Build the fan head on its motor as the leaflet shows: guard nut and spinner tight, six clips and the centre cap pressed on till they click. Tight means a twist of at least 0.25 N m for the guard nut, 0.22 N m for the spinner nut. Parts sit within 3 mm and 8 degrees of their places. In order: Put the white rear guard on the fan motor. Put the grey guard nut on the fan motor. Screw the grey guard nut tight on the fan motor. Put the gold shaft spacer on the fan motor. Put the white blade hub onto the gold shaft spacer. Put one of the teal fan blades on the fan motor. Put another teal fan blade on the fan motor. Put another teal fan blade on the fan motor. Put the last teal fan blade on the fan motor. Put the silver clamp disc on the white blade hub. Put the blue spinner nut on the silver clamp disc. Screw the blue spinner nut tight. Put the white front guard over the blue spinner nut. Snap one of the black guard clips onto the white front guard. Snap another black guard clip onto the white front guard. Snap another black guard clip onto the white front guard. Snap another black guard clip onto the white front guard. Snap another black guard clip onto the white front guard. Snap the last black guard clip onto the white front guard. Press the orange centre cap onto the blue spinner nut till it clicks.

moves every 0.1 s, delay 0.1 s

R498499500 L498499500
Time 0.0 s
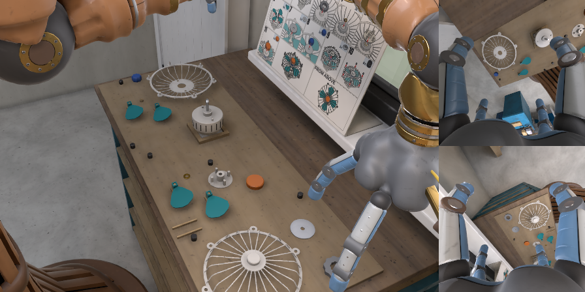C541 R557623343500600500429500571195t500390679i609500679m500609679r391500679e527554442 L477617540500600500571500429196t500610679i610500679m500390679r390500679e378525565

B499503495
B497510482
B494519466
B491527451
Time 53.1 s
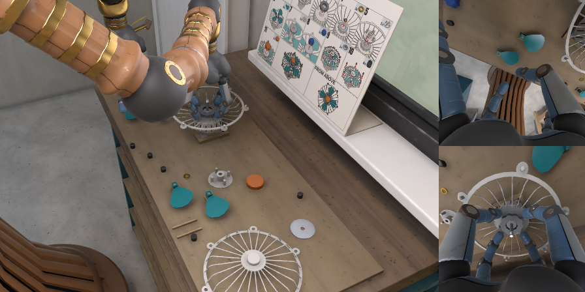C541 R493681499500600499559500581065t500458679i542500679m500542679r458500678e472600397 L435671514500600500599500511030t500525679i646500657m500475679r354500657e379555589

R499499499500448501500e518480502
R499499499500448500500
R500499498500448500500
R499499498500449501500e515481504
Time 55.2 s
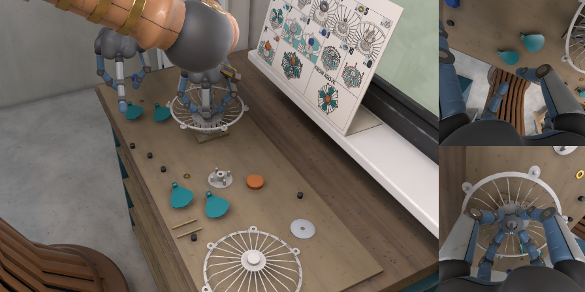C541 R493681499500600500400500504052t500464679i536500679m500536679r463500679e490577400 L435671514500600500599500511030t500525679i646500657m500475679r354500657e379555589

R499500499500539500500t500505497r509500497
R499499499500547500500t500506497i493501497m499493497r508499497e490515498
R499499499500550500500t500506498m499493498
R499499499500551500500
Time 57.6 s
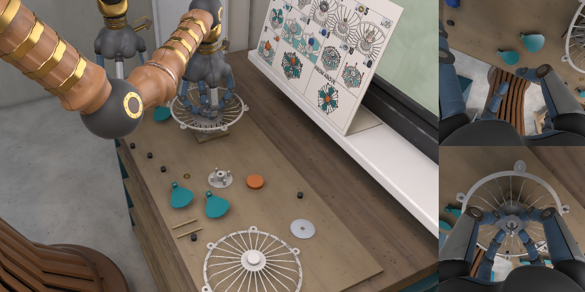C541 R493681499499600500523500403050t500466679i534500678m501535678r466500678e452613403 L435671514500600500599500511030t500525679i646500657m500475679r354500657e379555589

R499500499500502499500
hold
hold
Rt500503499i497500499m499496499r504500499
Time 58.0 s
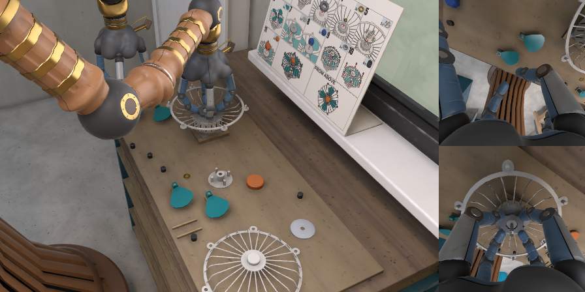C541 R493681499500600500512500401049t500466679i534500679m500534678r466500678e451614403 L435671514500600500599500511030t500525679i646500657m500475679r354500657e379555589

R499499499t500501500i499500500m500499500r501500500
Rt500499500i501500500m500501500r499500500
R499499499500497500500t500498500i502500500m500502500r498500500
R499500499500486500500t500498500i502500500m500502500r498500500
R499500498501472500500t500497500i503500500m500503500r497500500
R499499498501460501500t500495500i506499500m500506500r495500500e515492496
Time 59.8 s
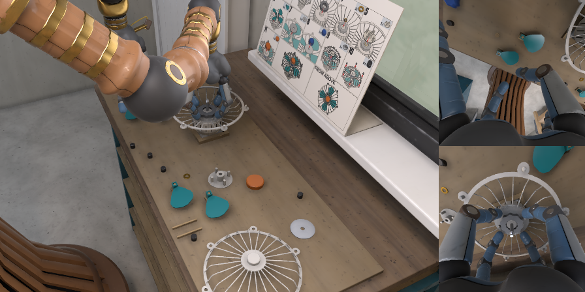C541 R493681499501600500558500581064t500458679i542500679m500542678r458500678e474598397 L435671514500600500599500511030t500525679i646500657m500475679r354500657e379555589

R499499498500448501500e518481503
R500499498500449500500
R500499499500450500500
R500498499500450501500e514481506
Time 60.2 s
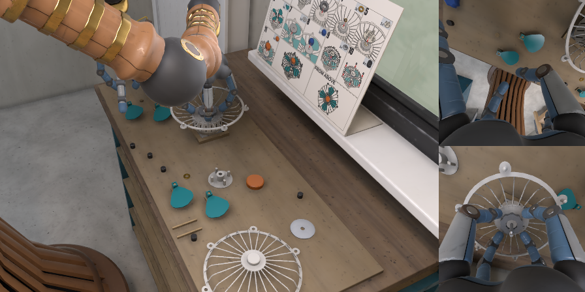C541 R493681499501600500482501598064t500458679i542500679m500542678r458500678e481590397 L435671514500600500599500511030t500525679i646500657m500475679r354500657e379555589

R499498498500450501500
R500499498500451500500
R499500499500451500500e511482507
R499499499500451501500
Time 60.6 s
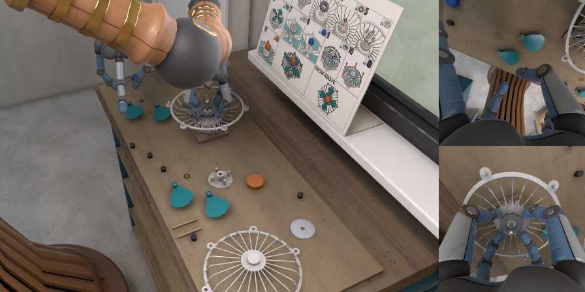C541 R493681499501600500419501558064t500458679i542500679m500542678r458500678e487583398 L435671514500600500599500511030t500525679i646500657m500475679r354500657e379555589

R500498499500458501500
R500498498500467500500
R500498498500480500500e504492504
hold
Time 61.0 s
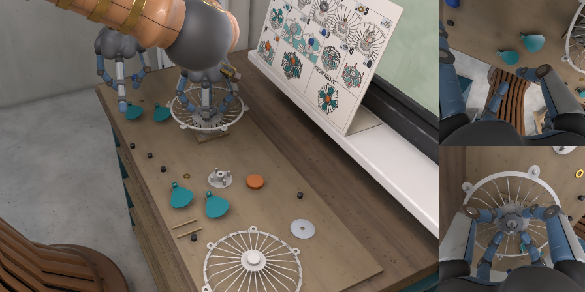C541 R493681499500600500400500498064t500458679i542500679m500542678r458500678e491577400 L435671514500600500599500511030t500525679i646500657m500475679r354500657e379555589

hold
hold
R499500499501500500500t500505500i496500500m500497501r503500501
R499501499t500506500i495500500m500491501r509500501
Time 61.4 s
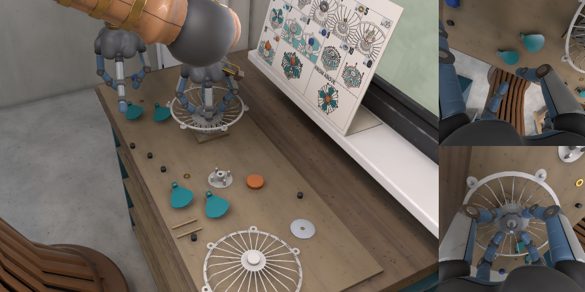C541 R493681499500600500400500492064t500458679i542500679m500542678r458500678e491575400 L435671514500600500599500511030t500525679i646500657m500475679r354500657e379555589

R500500499500500500500t500506500i495500500m500495500r505500500
R500499499t500505500i495500500m500494500r506500500
Rt500501499i498500499m500498499r502500499
R499499498500502500500t500504498i496500498m500494498r506500498
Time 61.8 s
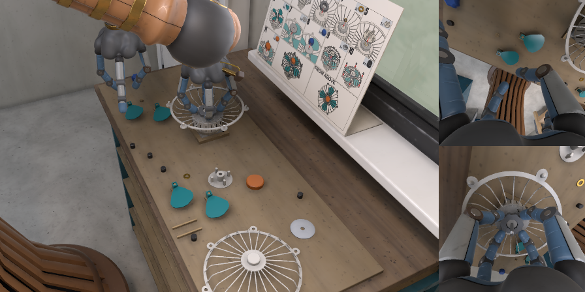C541 R493681499500600500400500492052t500464680i537500679m500536679r464500679e491576400 L435671514500600500599500511030t500525679i646500657m500475679r354500657e379555589

R499500498500514500500t500506497i493500497m500491496r508500496
R499500498500527500500i494500498m500492497r508500497
R499499498500539500500e493511499
R499499499500546500500
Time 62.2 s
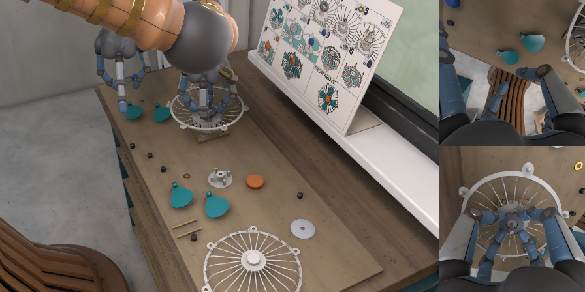C541 R493681499500600500401500513050t500465679i535500678m500534679r466500678e490578400 L435671514500600500599500511030t500525679i646500657m500475679r354500657e379555589

R499499499500549500500
R499499498500550499500
R499499498500550499500e488516499
R499500499500551500500
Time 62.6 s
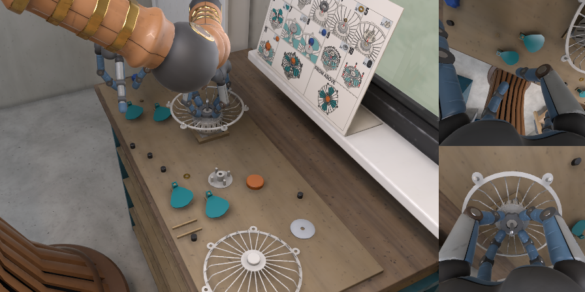C541 R493681499500600500443500582049t500465678i535500678m500534679r466500679e485585398 L435671514500600500599500511030t500525679i646500657m500475679r354500657e379555589

R499500499500552500500
R499500499500552500500e485517501
R499501499500552499500
R498501499500552499500e484516502
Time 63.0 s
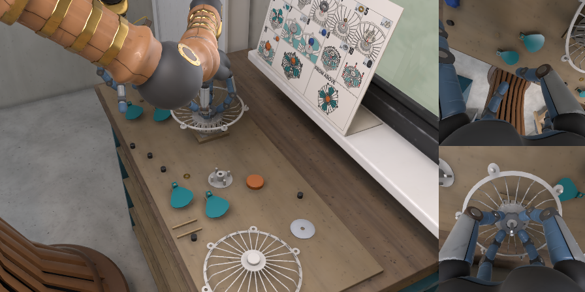C541 R493681499500600500519500598048t500466678i534500678m500534678r467500678e479593397 L435671514500600500599500511030t500525679i646500657m500475679r354500657e379555589

R498500499500552500500
R498500499500552500500m499494498r506498498
R498501499500552500500e482515504
R498501499500552499500t500502499i497501499
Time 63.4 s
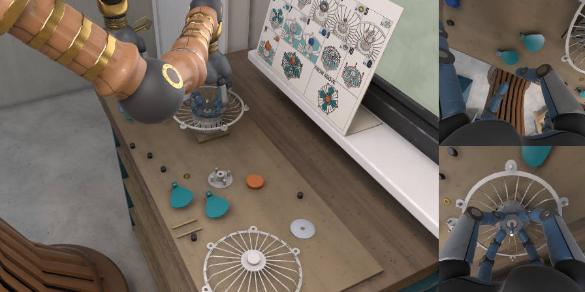C541 R493681499499600500584501555046t500467678i533500678m500533678r467500678e471601397 L435671514500600500599500511030t500525679i646500657m500475679r354500657e379555589

R499501499500552499500
R499501499500551499500e483512506
R498501499500551499500
R498501499500552500500e484509506
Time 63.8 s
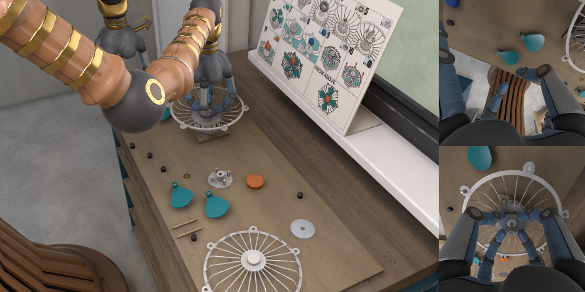C541 R493681499500600499598500478045t500467678i533500677m500532678r468499678e463607399 L435671514500600500599500511030t500525679i646500657m500475679r354500657e379555589

R498501500501552500500
R499502500500552499500r504500498
R499502500500551499500t500502500i497500499m500495498r504501498e486507508
R499501500500543499500
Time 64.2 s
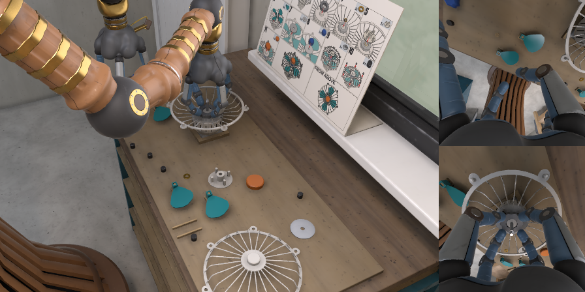C541 R493681499499600500552500415044t500468677i533500677m500532678r469499677e455612402 L435671514500600500599500511030t500525679i646500657m500475679r354500657e379555589

R499501500500532499500
R499502500500518499500
hold
R500502499501501500500m500497499
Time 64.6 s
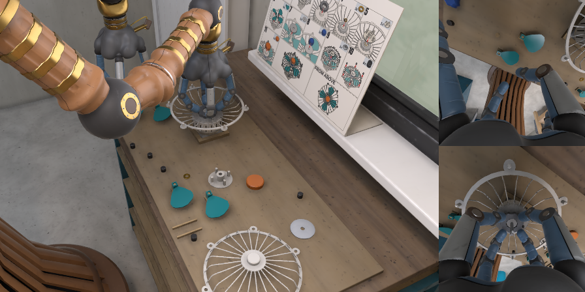C541 R493681499500600499514500401042t500469678i532500677m500530677r470500677e451614403 L435671514500600500599500511030t500525679i646500657m500475679r354500657e379555589

hold
Rt500501499
Rt500499500i500500499m500499500r500501500
R500501500t500494500i505500500m500506501r494501501
Rt500490501i509500502m500511502r489501502
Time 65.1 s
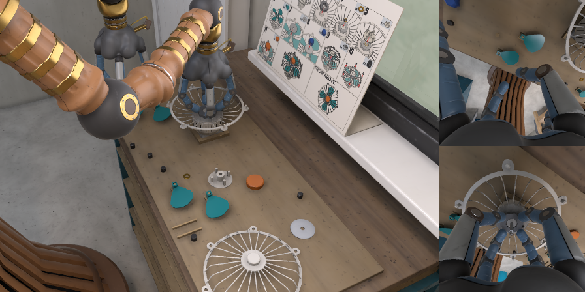C541 R493681499499600500513500401042t500468677i532500677m500530677r470499677e451614403 L435671514500600500599500511030t500525679i646500657m500475679r354500657e379555589

R499501500500498499500t500490501i510500502m500513502r488500502
R499500500500488499500t500494501m500510502r490500502
R499498499501476500500m500504501r496500501e510494498
R499498499501463500500
